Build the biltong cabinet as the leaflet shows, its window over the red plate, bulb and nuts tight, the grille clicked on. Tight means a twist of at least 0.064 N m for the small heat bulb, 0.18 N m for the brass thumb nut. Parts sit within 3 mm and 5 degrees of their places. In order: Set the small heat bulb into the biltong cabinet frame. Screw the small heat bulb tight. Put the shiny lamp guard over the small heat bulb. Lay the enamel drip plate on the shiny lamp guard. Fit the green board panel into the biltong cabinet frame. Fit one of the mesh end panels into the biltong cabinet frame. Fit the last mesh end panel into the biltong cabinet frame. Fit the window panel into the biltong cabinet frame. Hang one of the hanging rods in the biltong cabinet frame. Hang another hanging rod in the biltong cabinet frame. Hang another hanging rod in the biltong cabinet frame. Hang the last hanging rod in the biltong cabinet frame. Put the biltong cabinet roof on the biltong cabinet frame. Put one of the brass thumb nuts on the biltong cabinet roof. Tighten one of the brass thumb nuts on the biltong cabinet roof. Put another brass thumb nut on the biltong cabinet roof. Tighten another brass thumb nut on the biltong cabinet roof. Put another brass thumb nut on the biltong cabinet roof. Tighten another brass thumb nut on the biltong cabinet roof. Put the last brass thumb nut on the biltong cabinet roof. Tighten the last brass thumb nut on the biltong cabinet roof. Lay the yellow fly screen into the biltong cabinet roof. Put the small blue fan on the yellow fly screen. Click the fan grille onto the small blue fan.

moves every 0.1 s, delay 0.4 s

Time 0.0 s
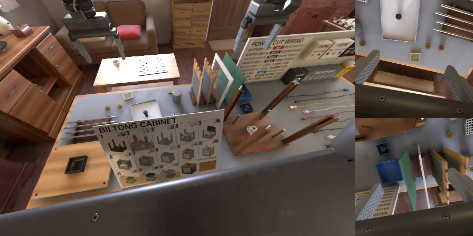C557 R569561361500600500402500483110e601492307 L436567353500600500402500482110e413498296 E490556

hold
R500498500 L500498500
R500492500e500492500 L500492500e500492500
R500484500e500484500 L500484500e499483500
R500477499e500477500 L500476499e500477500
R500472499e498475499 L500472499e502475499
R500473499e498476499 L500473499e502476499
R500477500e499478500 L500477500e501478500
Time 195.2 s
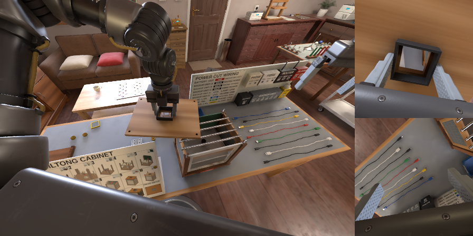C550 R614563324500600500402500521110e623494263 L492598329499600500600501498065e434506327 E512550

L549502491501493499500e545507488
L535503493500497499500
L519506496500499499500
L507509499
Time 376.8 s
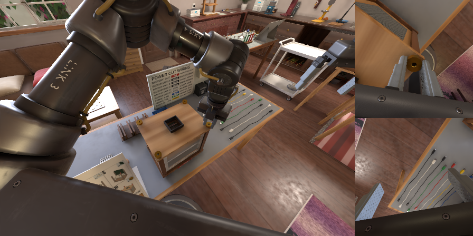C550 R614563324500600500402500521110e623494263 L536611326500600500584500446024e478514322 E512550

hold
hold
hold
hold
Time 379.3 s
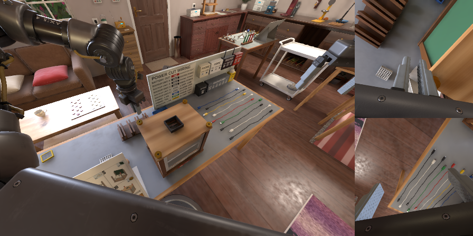C550 R614563324500600500402500521110e623494263 L451610344501600500583499444014e401515323 E512550

L441528499500502501500e463525474
L444528496500502500500e464530471
L444528492501502500500e466532468
L443528490501502501500e467531465
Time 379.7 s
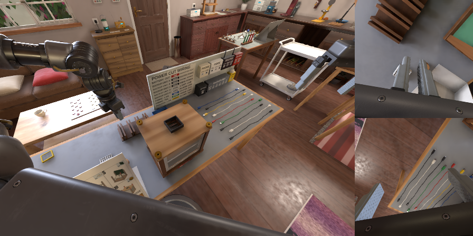C550 R614563324500600500402500521110e623494263 L425622344500600500582500442014e380528315 E512550

L443527489500503501500e471530465
L442527488e475527464
L442525487500502500500e479525465
L442523487501502500500
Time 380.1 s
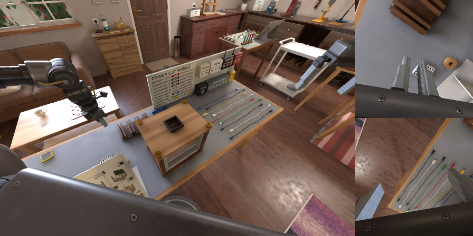C550 R614563324500600500402500521110e623494263 L401634342500600500580500440014e364541303 E512550

L441522485501502500500
L441522483500502501500
L441522482500503501500
L442519482
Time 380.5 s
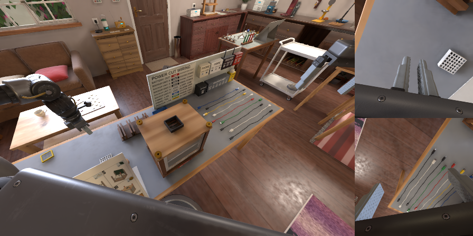C550 R614563324500600500402500521110e623494263 L377645337501600500578499437014e353552288 E512550

L442516481500502500500
L440515480500502500500
L440514479501503501500
L441512476
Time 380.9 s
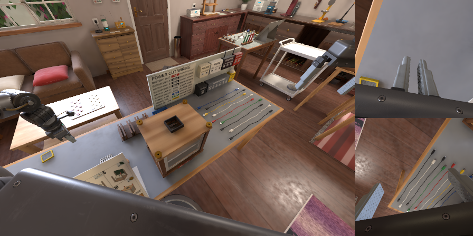C550 R614563324500600500402500521110e623494263 L352654330501600499575499434014e348558277 E512550

L445509475
L453505479500501501500
L464503485
L477508489
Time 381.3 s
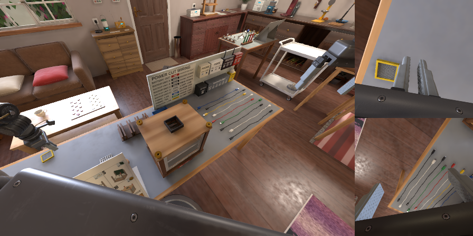C550 R614563324500600500402500521110e623494263 L327661321501600500573499432014e347560272 E512550

L489512493500500500500
L497509497
hold
hold
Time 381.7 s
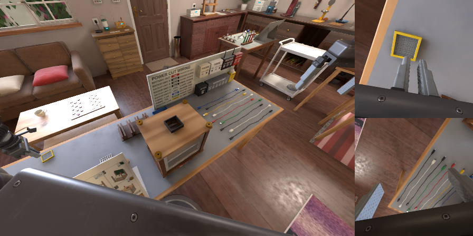C550 R614563324500600500402500521110e623494263 L308663313500600500573500431014e348561274 E512550

L500500500
hold
hold
L500504505
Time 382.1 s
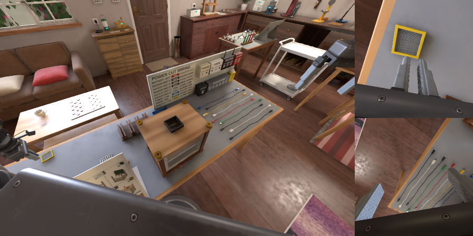C550 R614563324500600500402500521110e623494263 L307666311500600500573499431014e349563276 E512550

L500508509500501500500
L501511510
L501511509500501500500
L501511509e506511510
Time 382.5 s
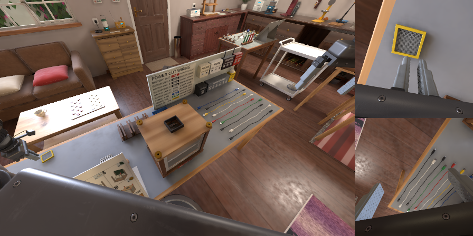C550 R614563324500600500402500521110e623494263 L307666311500600500573500431014e348563276 E512550

L502511508501501501500e503512507
L501513504e503513504
L501514502500500500516
L501509500
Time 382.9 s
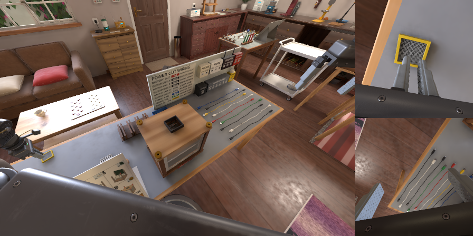C550 R614563324500600500402500521110e623494263 L307671315501600500571499430014e351565282 E512550

hold
L500501500
hold
hold
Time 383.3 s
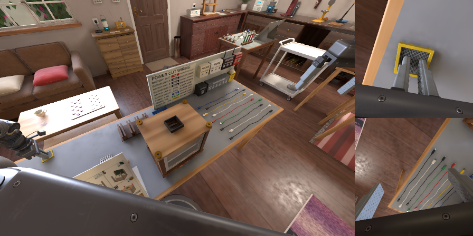C550 R614563324500600500402500521110e623494263 L308676317500600500571500430021e353571285 E512550

hold
L500499500
L500496500
L499492500
L499490501
L500493501
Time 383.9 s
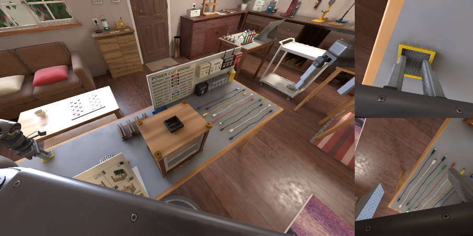C550 R614563324500600500402500521110e623494263 L307676317500600500571500430027e353571285 E512550

L500497500
hold
hold
hold
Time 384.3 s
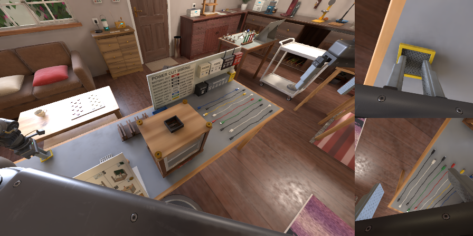C550 R614563324500600500402500521110e623494263 L307674317500600500571500430027e353570285 E512550

L511496503
L525491506
L542485511500501500500
L554481513
L562477515500502500500
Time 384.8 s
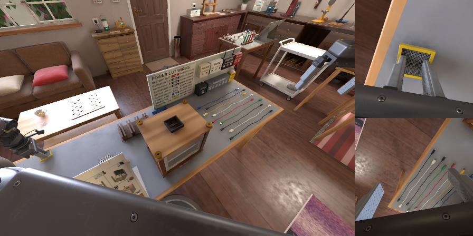C550 R614563324500600500402500521110e623494263 L307673317500600500571500430027e352569284 E512550

L563474514499502500500
L562473513498502499500
L559474512498502499500
L559473513498502499500
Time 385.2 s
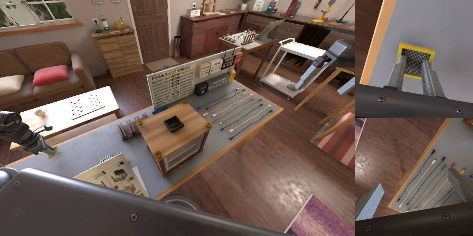C550 R614563324500600500402500521110e623494263 L323668321500600500571500429027e349562277 E512550

L558472514498502500500
L557470514499502499500
L560469514499502499500
Re500500501 L559470513498502499500e513490533
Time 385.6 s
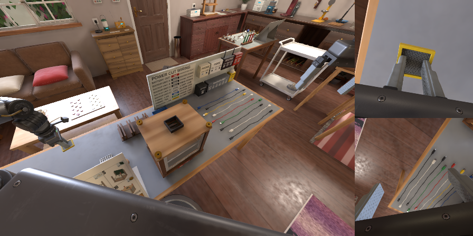C550 R614563324500600500402500521110e623494263 L348657327499600499569499427027e347559274 E512550

L559470514498502500500e518485538
Re501501500 L558470513498502500500e521478540
L560470511498503499500e526471541
L558468509498503499500e528463538
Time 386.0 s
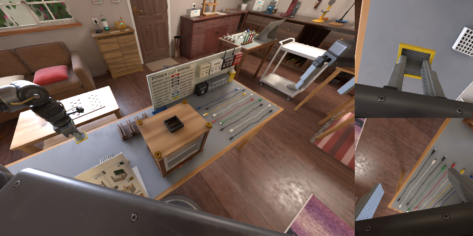C550 R614563324500600500402500521110e623494263 L372645332499600498566499425027e350558281 E512550

L557465508498502500500e534455537
L555465508498502500500e538452533
L555465507e541458530
L555467504498502499500e542460525
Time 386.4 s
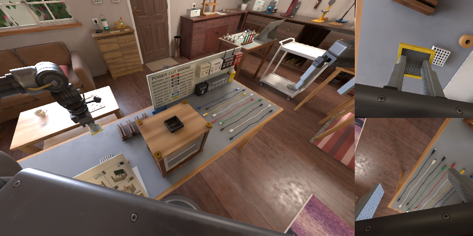C550 R614563324500600500402500521110e623495263 L396632337499600496563497423027e358549297 E512550

L555468500498502499500e542463521
L558470496499502500500e543468519
L562473492499503500500e547475520
L565478491498503500500e550478519
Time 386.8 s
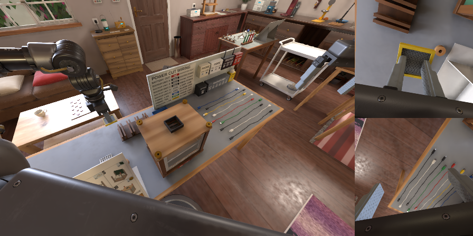C550 R614563324500600500402500521110e623494263 L420617341498600494561497421027e373531311 E512550

L565483491498502499500e552482518
L566487489499502499500e554486516
L563492487499502499500e554490514
L562497483
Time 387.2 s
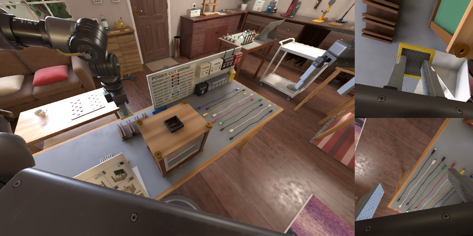C550 R614563324500600500402500521110e623494263 L444605340498600493558495419027e392517320 E512550

L561501481
L552505483
L543507486500501500500
L527510492
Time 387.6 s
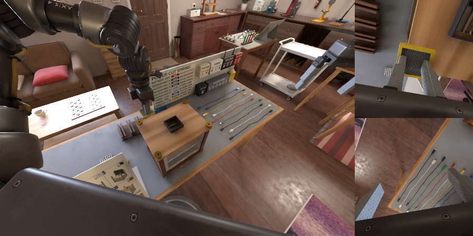C550 R614563324500600500402500521110e623494263 L471599335498600491556494417027e415511326 E512550

L513512496
L504508499
hold
hold
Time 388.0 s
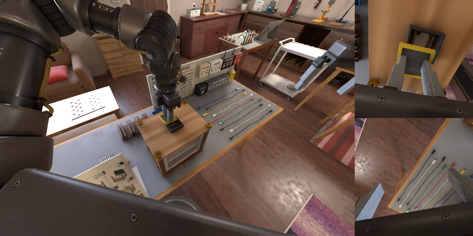C550 R614563324500600500402500521110e623495263 L493601328497600491555494417027e436511330 E512550

hold
L500501500
L500503501499500500500
L500505501
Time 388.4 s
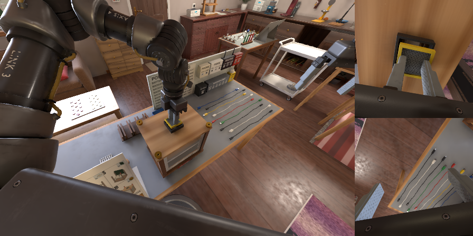C550 R614563324500600500402500521110e623495263 L497604327498600491555494417027e440514331 E512550

L500505501
L500504500
L500503499
L500503500
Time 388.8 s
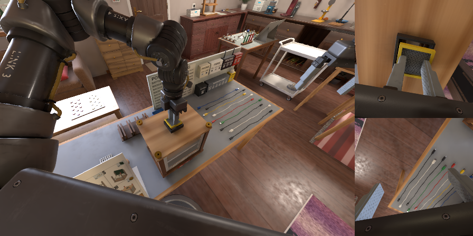C550 R614563324500600500402500521110e623495263 L497605327498599490555493417027e440514332 E512550

L500502502
L500501502502500500500
L499501501504500499500
L499501500507500499500
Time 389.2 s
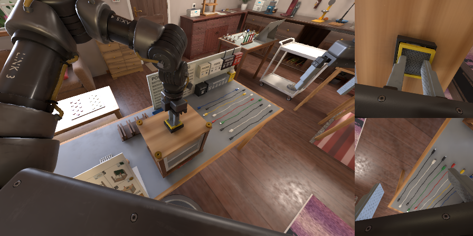C550 R614563324500600500402500521110e623495263 L497607327498599490555493417027e440515332 E512550

L499502500507500498500e499495497
L499502499505500499500
L499502498
L500502499
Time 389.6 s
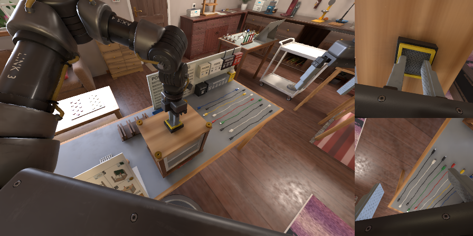C550 R614563324500600500402500521110e623495263 L497607328498600492555495416027e440516332 E512550

hold
hold
hold
L499502500
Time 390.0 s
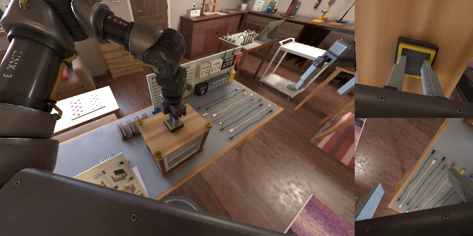C550 R614563324500600500402500521110e623494263 L497608327500600500555500416027e440514332 E512550

L500505500
L499507500
L500507500
L500505500
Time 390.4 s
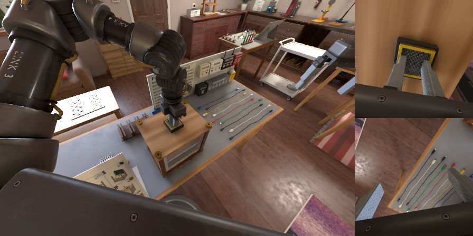C550 R614563324500600500402500521110e623494263 L497608327500600500555500416027e441514332 E512550

hold
hold
L500500500500500500490
hold
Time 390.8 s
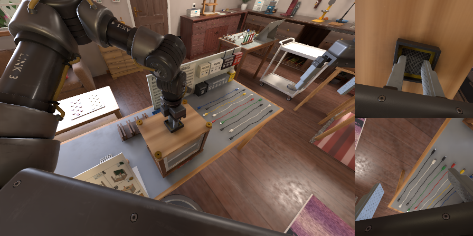C550 R614563324500600500402500521110e623494263 L497611327499600500555500416027e441516332 E512550

hold
hold
hold
hold
L500500500
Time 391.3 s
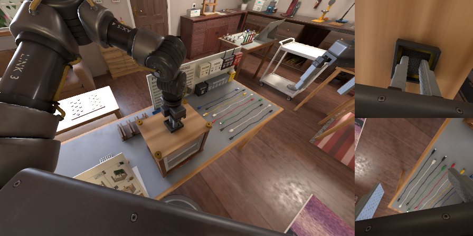C550 R614563324500600500402500521110e623494263 L497611327500600500555500416017e441516333 E512550

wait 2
L501491500
L502482501
L500480506500499500500
L495484513500497500500
L490488528499491501500
L486491544499484501540
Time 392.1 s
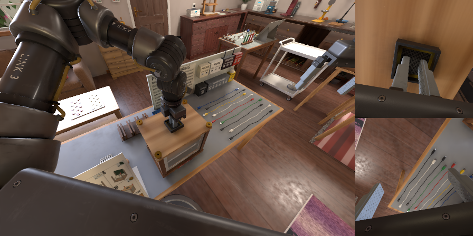C550 R614563324500600500402500521110e623494263 L497610327500600499555500416017e441516332 E512550

L484496551499478501540
L483501551499474501540
L483507550499472502540e502511505
L483512549499471502537e506515507
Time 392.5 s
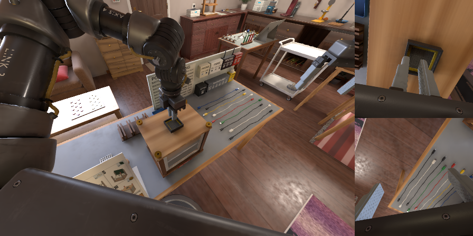C550 R614563324500600500402500521110e623494263 L495603334499600499560500420017e438512331 E512550

L484522544499471501500e506522510
L485533538499471501500
L488544530499471501500
L493550521498471501500
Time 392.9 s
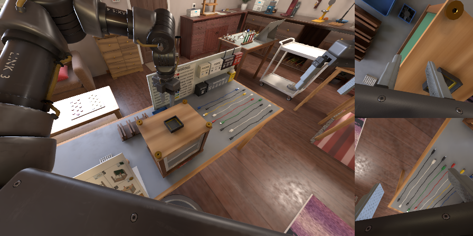C550 R614563324500600500402500521110e623494263 L489603355498600496584499446050e436516332 E512550

L500555510498471500500
L505557502499471500500
L508557497499471500500
L510556494499472500500
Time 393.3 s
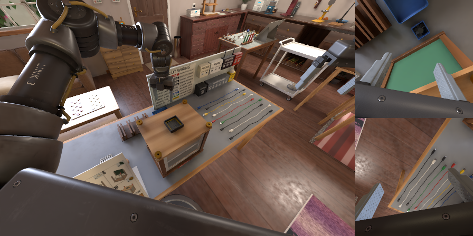C550 R614563324500600500402500521110e623494263 L483615371499600493599500485072e438527337 E512550

L510557491499473499500
L510554489499477499500
L508545489500484499500
L508532491500492499500
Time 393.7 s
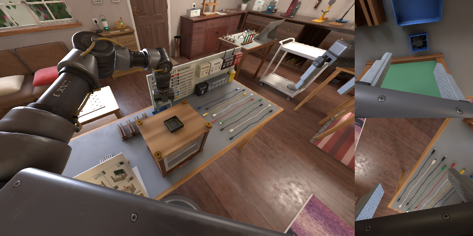C550 R614563324500600500402500521110e623494263 L484638373502599490596500526072e440546341 E512550

L505516495
L503505498
hold
hold
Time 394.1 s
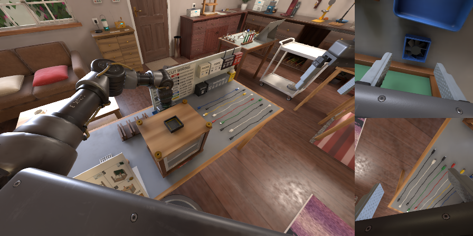C550 R614563324500600500402500521110e623494263 L487660369506599490583501556072e441564341 E512550

L500505500
L500512501
L501519501
L501521502
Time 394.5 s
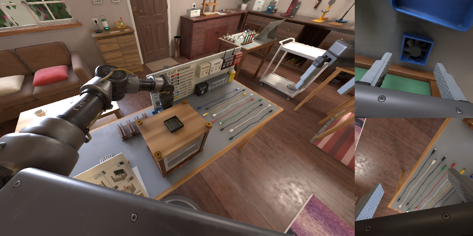C550 R614563324500600500402500521110e623494263 L489665368507599490581500558072e442567341 E512550

L501518501
L500513500
L499507500
hold
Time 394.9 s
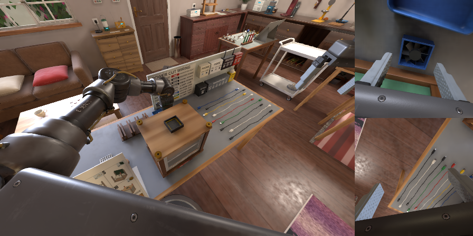C550 R614563324500600500402500521110e623494263 L489669368507599490581500558072e443570340 E512550

hold
L500499500500500501471
hold
L501500500500500500500
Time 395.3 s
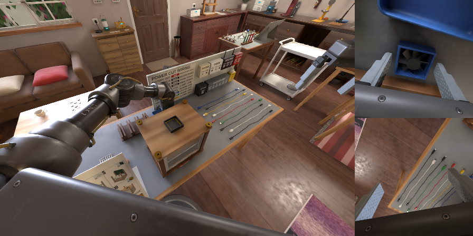C550 R614563324500600500402500521110e623494263 L489675368507599490581500558072e445575339 E512550

L500500500
hold
hold
hold
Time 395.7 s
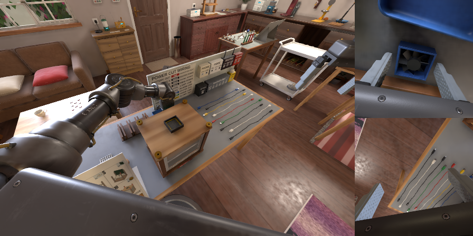C550 R614563324500600500402500521110e623494263 L489675369506599490581501558068e446574339 E512550

hold
L500487501e497487502
L499472503
L495455505
L491446505498500500500
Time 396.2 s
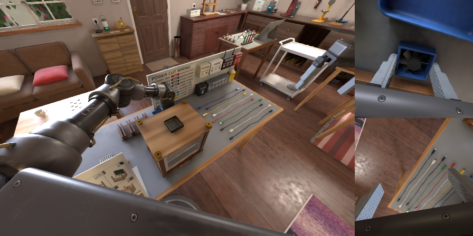C550 R614563324500600500402500521110e623494263 L489675369507599490581501558055e446574339 E512550

L489439506497501500500
L487436506497501501500
L489435503497501501500e492452498
L492435498497501501500e494449495
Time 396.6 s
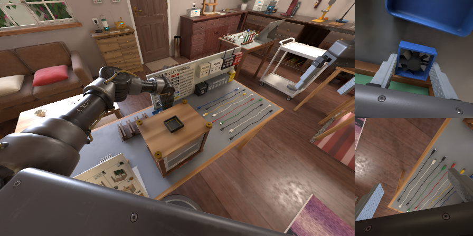C550 R614563324500600500402500521110e623494263 L488665370507599490581500558055e443566341 E512550

L496433492497501500500e496446492
L499436485497501500500e497447489
L505440477497501501500e499448486
L511447468497501501500e500457486
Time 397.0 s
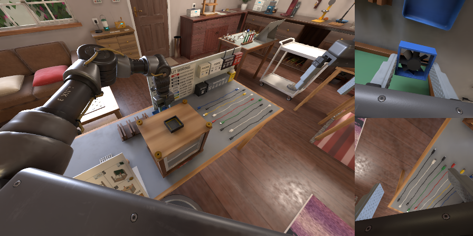C550 R614563324500600500402500521110e623494263 L484642372506599487582502558055e438549341 E512550

L516456457497501501500e497462485
L519467449e495469486
L521482444498501500500e496483492
L523494442e499494497
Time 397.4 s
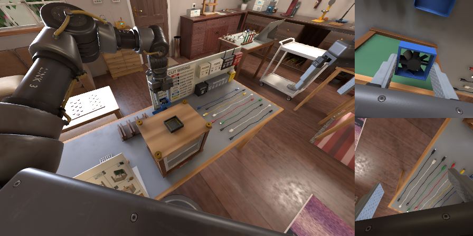C550 R614563324500600500402500521110e623495263 L483613366506598484583505556055e435527337 E512550

L522502447
L518506456
L511510471
L505511486
